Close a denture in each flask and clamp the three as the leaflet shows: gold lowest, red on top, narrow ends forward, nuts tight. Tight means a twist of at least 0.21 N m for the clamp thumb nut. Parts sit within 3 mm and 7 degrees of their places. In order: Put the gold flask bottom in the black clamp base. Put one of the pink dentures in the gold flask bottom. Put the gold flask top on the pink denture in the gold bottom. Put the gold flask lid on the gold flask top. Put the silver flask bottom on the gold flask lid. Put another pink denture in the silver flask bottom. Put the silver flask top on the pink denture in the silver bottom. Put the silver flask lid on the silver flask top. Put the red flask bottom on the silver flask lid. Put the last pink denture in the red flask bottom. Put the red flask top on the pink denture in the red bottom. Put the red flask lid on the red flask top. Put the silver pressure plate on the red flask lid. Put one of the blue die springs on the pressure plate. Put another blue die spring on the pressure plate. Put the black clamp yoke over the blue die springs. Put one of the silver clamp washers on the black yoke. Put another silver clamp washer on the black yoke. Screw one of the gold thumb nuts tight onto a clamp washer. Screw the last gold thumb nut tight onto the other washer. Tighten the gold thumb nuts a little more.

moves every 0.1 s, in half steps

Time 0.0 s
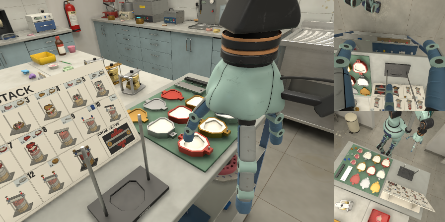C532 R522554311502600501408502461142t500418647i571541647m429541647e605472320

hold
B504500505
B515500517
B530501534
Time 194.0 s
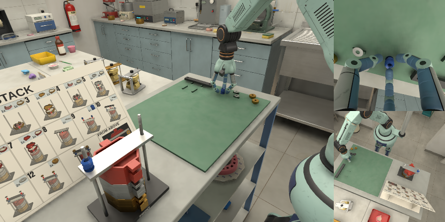C532 R557609472500600500438500578030t500477647i520511647m480512647e582492409

Rt500505500i496498500m505497500
Rt500505500i496498500m505497500
Rt500505500i496498500m505497500
Rt500505500i496498500m505497500
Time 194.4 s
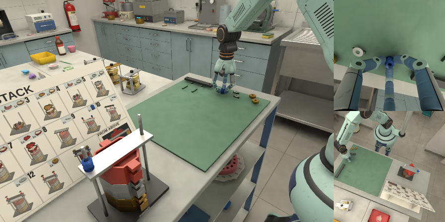C532 R557609472500600500438500578020t500483647i516509647m484509647e582492408

Rt500505500i496497500m505497500
Rt500499500i498499500m501499499
Rt500505498i494496497m507496496
Rt500510495i488493493m513492492
Rt500512494i486492491m515491491
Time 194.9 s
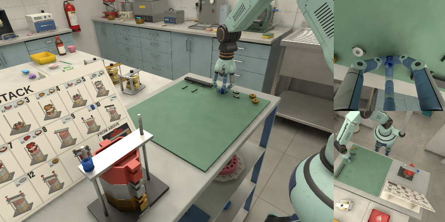C532 R557609472500600500438500578016t500484647i514508647m487508647e582492408

Rt500509495i489494494m512493494
hold
hold
R500492498
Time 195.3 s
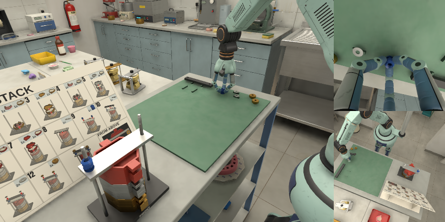C532 R557609472500600500438500578015t500485646i513508646m487507647e582492409

R500482496
R497466494500498500500
R491454489500496500500
R480450469500490500500
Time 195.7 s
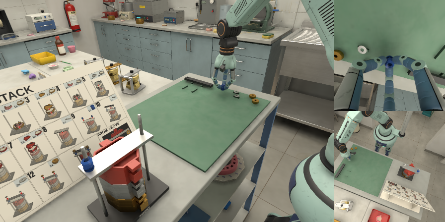C532 R556602470500600500436500577015t500485646i513508646m487507647e583489405

R466450447500484500500
R455454426500480500500
R448458415498478500500t500510496i489493494m512493493
R445462410498476500500
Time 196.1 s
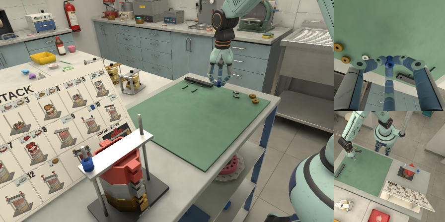C532 R547592456500600500426500567015t500485646i513508646m487507647e583481392

R446466413498476500500t500511495i488492493m514492492
R446466415498476500500t500512494i486491492m515491491
R446464417498476500500t500513494i485490491m516491491
R444464414500474500500
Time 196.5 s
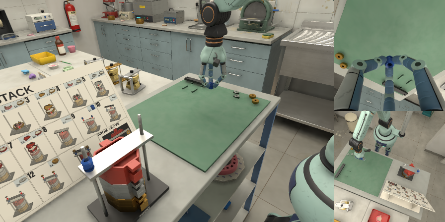C532 R535584437500600500415500553014t500485646i514508646m487507646e583475381

R445464410498474500500
R445462408498476500500
R445460410498476502500
R446460413498476502500
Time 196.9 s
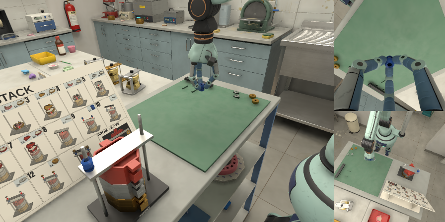C532 R523576417500600501406500535014t500485646i514508646m487507646e585472371

R444460412498476500500
R442462414498476500500
R442464414498474502500
R444462414498474502500
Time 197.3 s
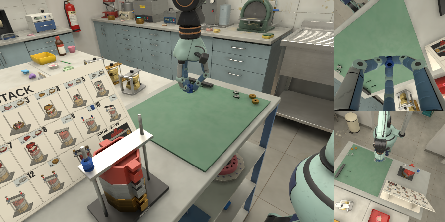C532 R511567398500600501401500517014t500485646i514508646m487507646e585471366

R446462413498476500500
R444464412498476500500
R442466412498476500500
R446464415498476500500
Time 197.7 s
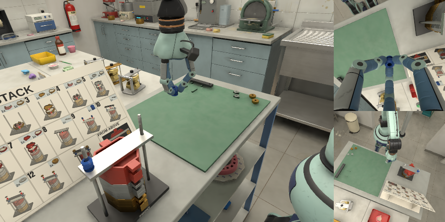C532 R499559379501600501400501499014t500485646i514508646m487507646e581472363

R446462413498474502500
R446464413498474502500
R448468413498476500500
R451474421498480500500
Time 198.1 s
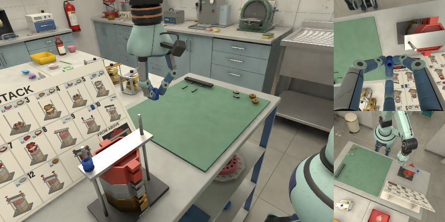C532 R489552362500600501402501482014t500485646i514508646m487507646e573474359

R460482437498482500500
R471500456498486502500
R483516474500492502500t500511494i487492493m512492493
R492516485t500510495i489493494m511493494
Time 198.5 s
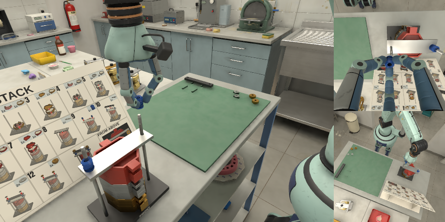C532 R481550349500600500405501469014t500485646i514508646m487507646e566477355

R495512493t500509495i490494494m510494495
hold
hold
hold
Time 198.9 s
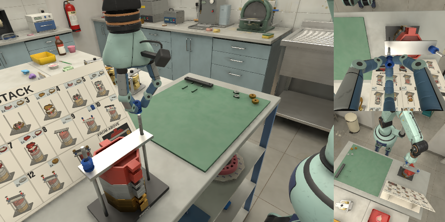C532 R480552348500600500405500469015t500485646i514508646m487507647e566478355

R502502500498498500500
R502506500
R500510500
R500514500
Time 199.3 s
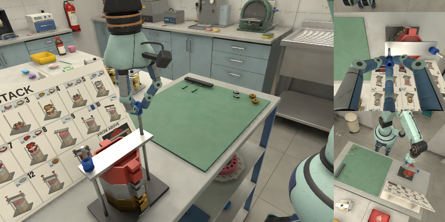C532 R480553348500600499405500468015t500485646i514508646m487507647e566478355

R500516500
R500520500
R500532500
R498542500
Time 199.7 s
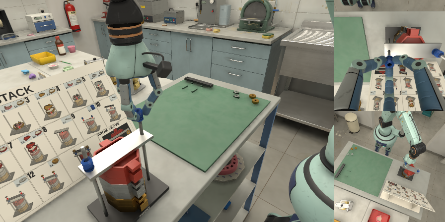C532 R480557348500600499405500468015t500485646i514508646m487507647e565478355

R498546500
R500542500
R500532500
R500518500
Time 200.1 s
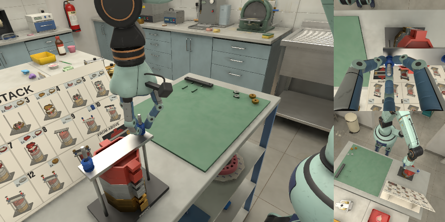C532 R480567348501600499405500469015t500485646i514508646m487507647e563480355

R500508500
hold
Rt500511495i488492493m512493493
Rt500512495i487491493m514492493
Rt500510496i489493494m511494494
R500500500t500503499i496498499m504498499
R500498500t500499500i501501500m499501500
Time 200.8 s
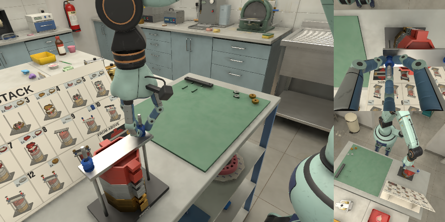C532 R480568348500600499405500469015t500485646i514508646m487507646e563480355

R500498502t500497500i503502500m497502500
R498496502t500495500i504502500m495502500
R500488500t500482500i515509500m483509500
R500480498t500479500i518510500m481511500
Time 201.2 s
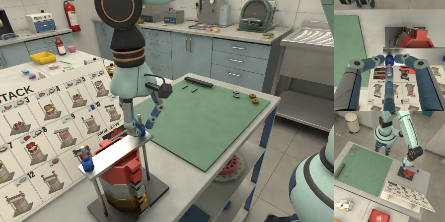C532 R480567348500600499405500469023t500480646i517510646m484509647e563479355

R500464500i514509500m485509500
R501448506500502500500
R508430519500508500500t500498500i503502500
R516422536500518498500
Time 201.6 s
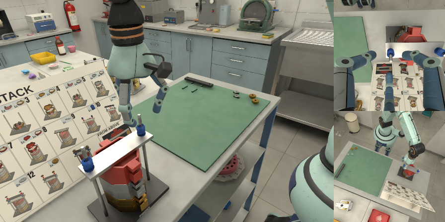C532 R481555350500600499404500471061t500461646i533520646m467519647e566478356

R524446563500532498500
R530480586500542500500
R532504597500546500500
R534518597502546498500
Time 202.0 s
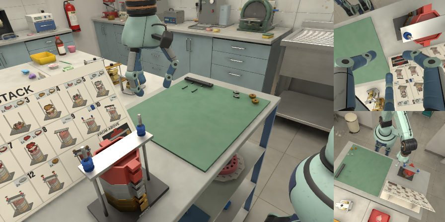C532 R487549367500600499400500500062t500461647i534520646m466519647e573475361

R533524595502546498500
R533526593502546500500
R533532595502546500500
R530536596502546500500
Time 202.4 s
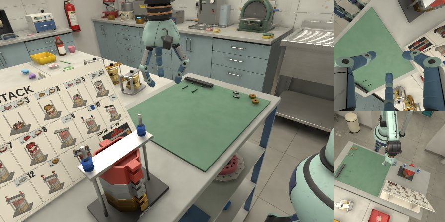C532 R494555388500600499406500534062t500461647i534520646m466519647e576474366

R528538596502546498500
R531536594502546498500
R531532593502546500500
R533530593502546500500
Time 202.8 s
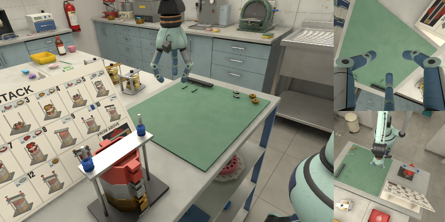C532 R501563409500600499424501565062t500461647i534520646m466519647e575476372

R535530591500546500500
R533528591502546500500
R533526593502544500500
R532530597502546498500
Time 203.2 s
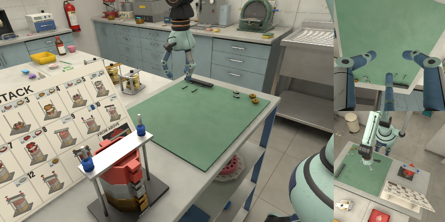C532 R507568426500600499447501585062t500461647i534520646m466519647e574479380

R532532599502546498500
R530534596502546500500
R531534593502546500500
R535534593502546500500
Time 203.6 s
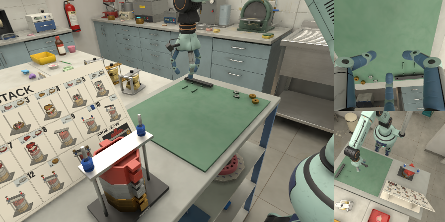C532 R515576450500600499484501599062t500461647i534520646m466519647e572485391

R535532593502546500500
R533532595502544500500
R533532595502544500500
R533532595502546500500
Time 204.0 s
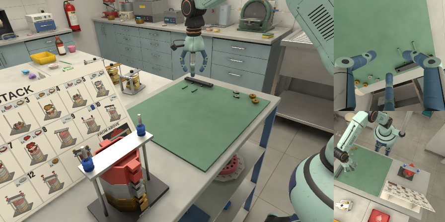C532 R523583471500600499518501598062t500461647i534520646m466519647e571494404

R533530595502546500500
R534532597502546500500
R535536595502546498500
R533542589502542498500
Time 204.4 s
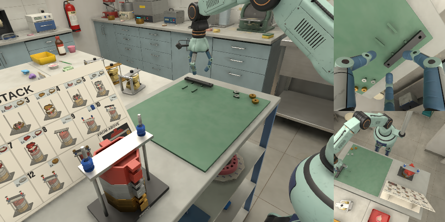C532 R530590492500600499552501586062t500461647i534520646m466519647e571508418

R524548565502532500500
R515552542502522500500
R506542519502510500500
R501530506
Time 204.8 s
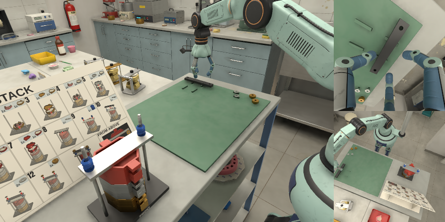C532 R534601502500600499566500575062t500461647i534520646m466519647e571520426

R500514502502500500500
hold
hold
R496512500
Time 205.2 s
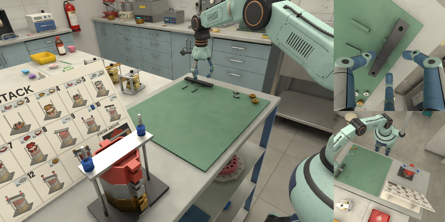C532 R534602502500600500566500575062t500461647i534520646m466519647e571521426

R494524499
R496528498
R500526498
R502518498
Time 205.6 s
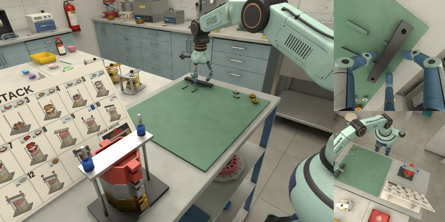C532 R533608502500600500566500575062t500461647i534520646m466519647e570523427

R500514500
hold
R500502500
hold
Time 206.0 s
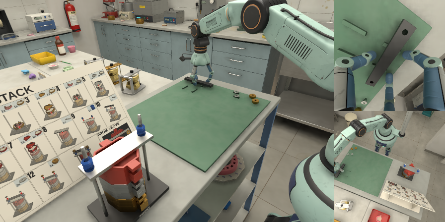C532 R533610502500600500566500575062t500461647i534520646m466519647e570523427

hold
Rt500506500i495497500m506497500
Rt500512500i490494500m511494500
Rt500512500i490494500m511494500
Rt500512500i490494500m511494500
